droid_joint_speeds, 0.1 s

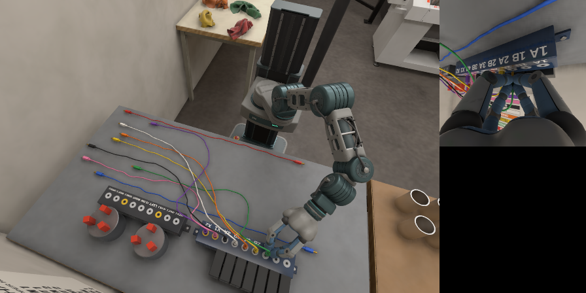R joints -41 3 41 82 50 17 -14, 756 232 87, 73 -37 -58, 69 44 58, 7, tips 0 -12 157, 13 0 158, 0 14 159, -14 0 159. Torso joints 514. Base. Camera 929 117 806, -52 -22 -83, -42 91 2

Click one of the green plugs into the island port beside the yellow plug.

[-0.05, -0.01, 0.06, 0.16, 0.11, -0.32, 0.11, 1.00, 0.000, 0.000, 0.000, 0.000, 0.000, 0.000, 0.000, -0.009, -0.010, 0.010, 0.000, -0.010, 0.000, 0.000, 0.000, 0.00]
